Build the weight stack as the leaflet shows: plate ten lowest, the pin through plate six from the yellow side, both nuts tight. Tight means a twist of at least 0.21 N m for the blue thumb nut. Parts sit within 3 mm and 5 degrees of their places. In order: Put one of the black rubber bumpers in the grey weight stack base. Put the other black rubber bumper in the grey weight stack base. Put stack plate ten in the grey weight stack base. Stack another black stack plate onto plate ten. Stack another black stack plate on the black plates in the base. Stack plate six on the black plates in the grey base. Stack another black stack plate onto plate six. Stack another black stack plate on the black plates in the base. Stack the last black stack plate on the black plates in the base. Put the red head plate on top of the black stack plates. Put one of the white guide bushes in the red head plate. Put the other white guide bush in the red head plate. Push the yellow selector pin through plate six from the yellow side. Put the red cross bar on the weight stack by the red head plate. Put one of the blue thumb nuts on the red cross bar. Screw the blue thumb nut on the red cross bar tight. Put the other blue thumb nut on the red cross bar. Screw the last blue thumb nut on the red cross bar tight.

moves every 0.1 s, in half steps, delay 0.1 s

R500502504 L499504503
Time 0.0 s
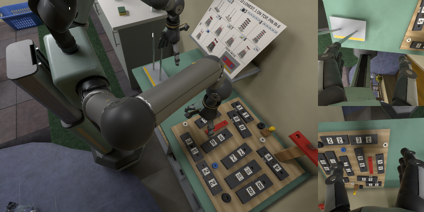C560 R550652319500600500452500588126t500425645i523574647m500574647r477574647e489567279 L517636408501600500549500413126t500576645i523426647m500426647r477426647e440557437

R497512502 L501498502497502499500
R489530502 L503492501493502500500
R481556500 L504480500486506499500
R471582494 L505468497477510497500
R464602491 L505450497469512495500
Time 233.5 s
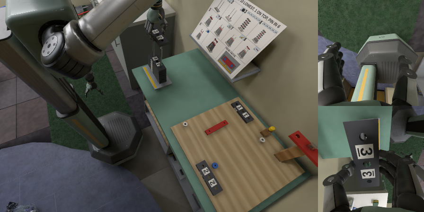C560 R498634443501600501410501456049t500457645i523524647m500523647r477524647e503543372 L343808459490598482597514522126t500576645i523426647m500426647r477426647e363663468

R496530498
R497530499
R497536499e504514507
R497546499500500500500e507520508
R497562499e510530508
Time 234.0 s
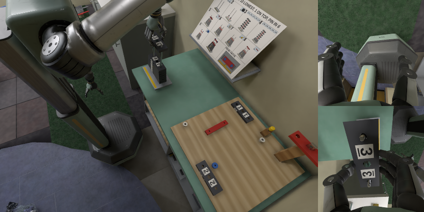C560 R498645443500600500410500456049t500457645i523524647m500523647r477524647e505549374 L343808459490598482597514522126t500576645i523426647m500426647r477426647e363663468

R497576499e510538513
R497584499e509544515
R497584499e508546514
R497582499e506544513
R497574499e504542511
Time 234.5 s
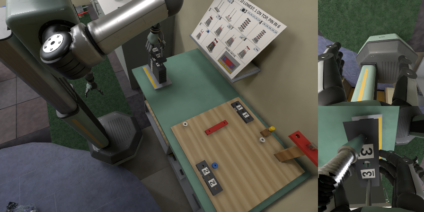C560 R498669443500600500410500456049t500457645i523524647m500523647r477524647e508563379 L343808459490598482597514522126t500576645i523426647m500426647r477426647e363663468

R500554500e500528512
R498536501e500518507
R499520498e501510502
R499508498e500500500
Re501494497
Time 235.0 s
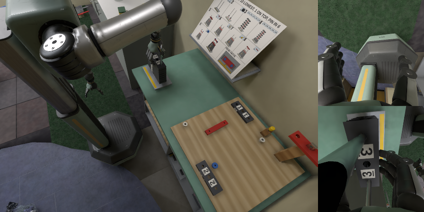C560 R498679443500600500410500456049t500457645i523524647m500523647r477524647e508569381 L343808459490598482597514522126t500576645i523426647m500426647r477426647e363663468

hold
hold
R497506499t500514498i500492498m500493498r500493498
Rt500501500i500500501m500500501r500499500
Rt500499500i500501500m500501500r500501500
Rm500501500
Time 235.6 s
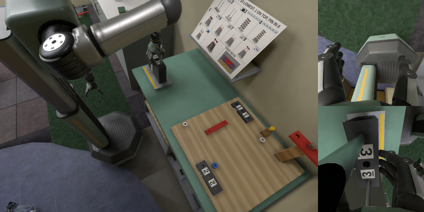C560 R498679443500600500410500456052t500455645i523525647m500524647r477525647e508569381 L343808459490598482597514522126t500576645i523426647m500426647r477426647e363663467

Rt500499500i500501499m500501499r500501500
Ri500501500m500501500r500501500
Rt500496500i500505500m500506500r500505500
Rt500492500i500511500m500512500r500511500
Rt500489500i500517500m500518500r500517500
Rt500493500i500516500m500516500r500516499
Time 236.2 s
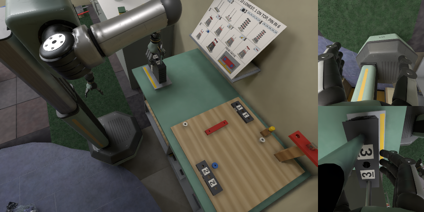C560 R498679443501600500410501456065t500449645i523532647m500532647r477532647e508570381 L343808459490598482597514522126t500576645i523426647m500426647r477426647e363663467

Rt500497500
Rt500501500
Rt500502500
Rt500503500
R500498500t500503500
R500494500t500504500
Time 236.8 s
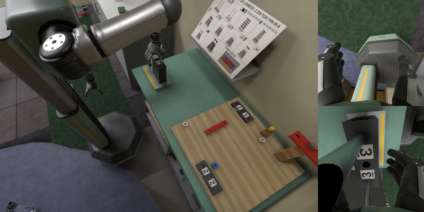C560 R498679443501600500410501456081t500446645i523545647m500545647r477546646e508569381 L343808459490598482597514522126t500576645i523426647m500426647r477426647e363663467

R497480499
R496458498t500504500
R497430499e497444483
R499402498t500503500e492428479
R497384499e489422474
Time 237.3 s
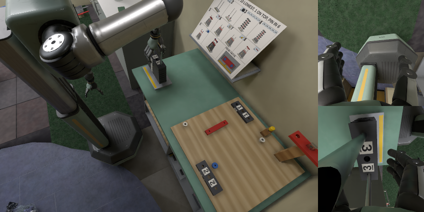C560 R498667442501600500410501456077t500451645i523545647m500545647r477546646e508559378 L343808459490598482597514522126t500576645i523426647m500426647r477426647e363663467

R499378498t500502500e483422473
R504392491e486430469
R511418475e493446462
R525458452e509468445
R541500424e524488427
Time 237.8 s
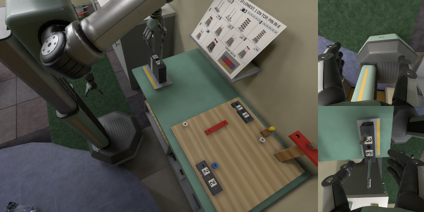C560 R500639439501600501410501456075t500452645i523545647m500545647r477546646e507544367 L343808459490598482597514522126t500576645i523426647m500426647r477426647e363663468

R548530406e532504413
R549540396e531512404
R548542394e526516403
R543540397e519516404
R540542396e514516403
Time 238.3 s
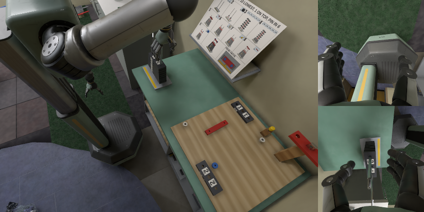C560 R513647413500600501410500456075t500453645i523545647m500545647r477546646e515548342 L343808459490598482597514522126t500576645i523426647m500426647r477426647e363663468

R541542394e508518404
R543542393e502520406
R542542391e495522403
R539540395e493536399
R539540397e489544404
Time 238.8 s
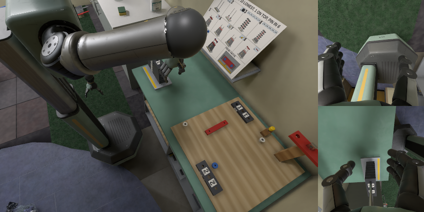C560 R525659384500600501410500456075t500453645i523545647m500545647r477546646e515556316 L343808459490598482597514522126t500576645i523426647m500426647r477426647e363663468

R539542395
R538540396e476546409
R539540395e471546413
R540542392
R539540395
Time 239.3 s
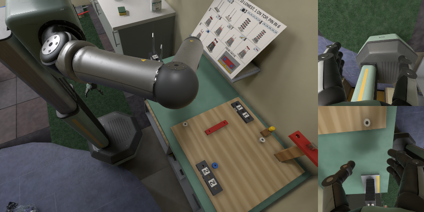C560 R536670355500600500410500456075t500453645i523545647m500545647r477546646e509569292 L343808459490598482597514522126t500576645i523426647m500426647r477426647e363663467

R537538398e464540436
R537538398 Le496494516
R538540396
R541540394
R542542391e474532464
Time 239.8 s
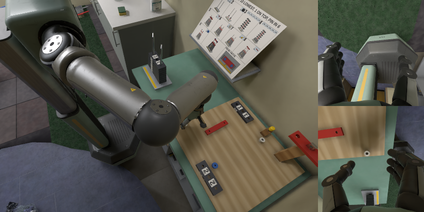C560 R547680326499600501410500456075t500453645i523545647m500545647r477546646e500578279 L343808459490598482597514522126t500576645i523426647m500426647r477426647e363663468

R541542389499498498500
R539542390
R541540394
R541540394
R540540392
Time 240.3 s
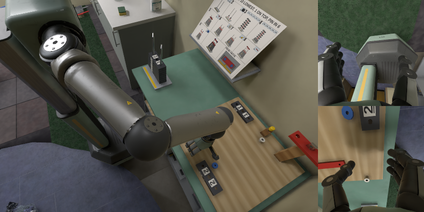C560 R558691296500600500411500455075t500453645i523545647m500545647r477546646e499584277 L343808459490598482597514522126t500576645i523426647m500426647r477426647e363663468

R539542390
R536538401e522538529
R530532419
R518522445
R510510470
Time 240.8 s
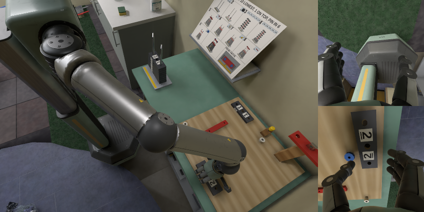C560 R568701270500600500411500455075t500453645i523545647m500545647r477546646e505593285 L343808459490598482597514522126t500576645i523426647m500426647r477426647e363663468

R503504489
hold
hold
R498508501
R498516501499500503500
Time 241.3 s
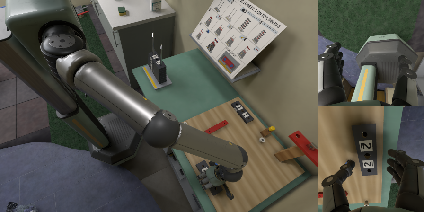C560 R569702267500600500411500455075t500453645i523545647m500545647r477546646e505594286 L343808459490598482597514522126t500576645i523426647m500426647r477426647e363663468

R499528503
R501538502498500501500
R498538501498500501500
R498532501
R498522501
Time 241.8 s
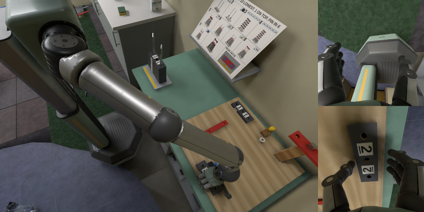C560 R569710267498600499411498455075t500453645i523545647m500545647r477546646e508602293 L343808459490598482597514522126t500576645i523426647m500426647r477426647e363663468

R498512501
hold
R498502501
Rt500501500i500499500m500499500r500498500
Rt500504500i500495500m500495500r500495500
Rr500495500
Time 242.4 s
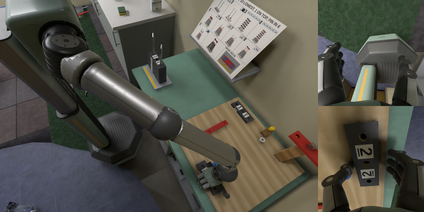C560 R570712267499600499411498455074t500453645i523544647m500544647r477544646e508604294 L343808459490598482597514522126t500576645i523426647m500426647r477426647e363663468

Rt500500501i500495500m500495500r500495500
Rt500499500i500495500m500495500r500495500
Ri500495500m500495500r500495500
Ri500495500m500495500r500495501
Ri500495500m500495500r500495500
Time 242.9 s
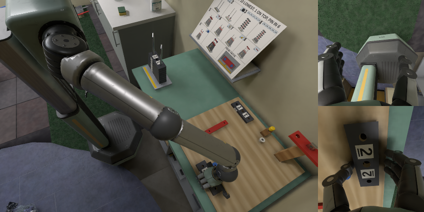C560 R570712267499600499411498455066t500453645i523537647m500537647r477537646e508603294 L343808459490598482597514522126t500576645i523426647m500426647r477426647e363663468

Ri500495500m500495500r500495500
Ri500495500m500495500r500495500
Ri500495500m500494500r500495500
Ri500495500m500494500r500495500
Ri500494500m500494500r500495500
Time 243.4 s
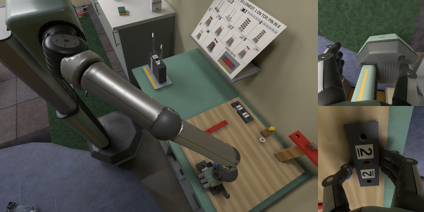C560 R570712267499600499411498455059t500453645i523530647m500529647r477530647e508603294 L343808459490598482597514522126t500576645i523426647m500426647r477426647e363663468

Ri500494500m500494500r500495500
Ri500494500m500494500r500495500
Ri500494500m500494500r500495500
Ri500498500m500499500r500495500
Rt500501500m500498499r500499500
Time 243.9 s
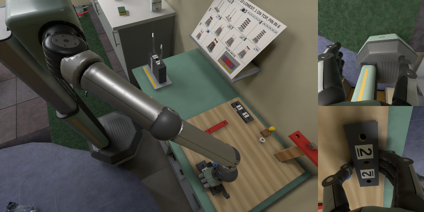C560 R569712267499600499411498455052t500453645i523524647m500523647r477524647e508603294 L343808459490598482597514522126t500576645i523426647m500426647r477426647e363663468

Rt500511500i500495498m500494498r500496499
Rt500521498i500490497m500489497r500492498
Rt500528496i500486496m500486496r500487496
Ri500486496
Rt500527495i500484495m500484495r500486495
Rr500486496
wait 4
R498496501
hold
hold
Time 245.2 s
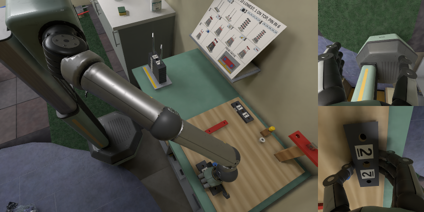C560 R570713267498600499411498455049t500456645i523523647m500522647r477523646e508603294 L343808459490598482597514522126t500576645i523426647m500426647r477426647e363663468

R498488501
R498476501
R496460509
R492446521
R484432547
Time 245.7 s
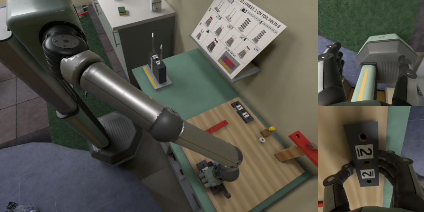C560 R569708269498600499411498455049t500456645i523523647m500522647r477523647e507597289 L344808459489598482597514522126t500576645i523426647m500426647r477426647e363663468

R475430571
R471434592
R468440598
R469442600
R469444596
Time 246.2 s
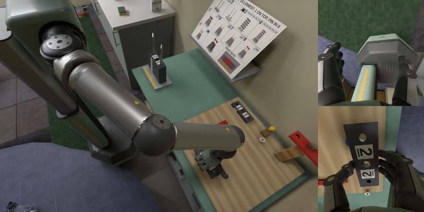C560 R563692290498600499411498455049t500456645i523523647m500522647r477523647e500586278 L343808459490598482597514522126t500576645i523426647m500426647r477426647e363663468

R468444598
R469442603
R469444603e508480509
R469446603502500499500e512478516
R467446604e517480520
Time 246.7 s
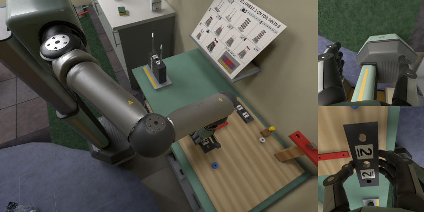C560 R555679316498600499411498455049t500456645i523523647m500522647r477523647e501581279 L344808459490598482597514522126t500576645i523426647m500426647r477426647e363663468

R467448600e521474527
R468448598e525462534
R469446600e529452544 Le497494518
R470444597e526446547
R469442600e526442555
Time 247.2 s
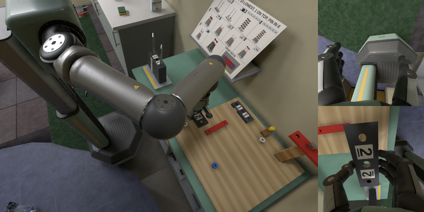C560 R547666343499600499411498455049t500456645i523523647m500522647r477523647e508572290 L344808459490598482597514522126t500576645i523426647m500426647r477426647e363663468

R467442600502502499500e523440561
R465442601e520446565
R467442597e516444570
R470442597e513444572
R468440598e507438578
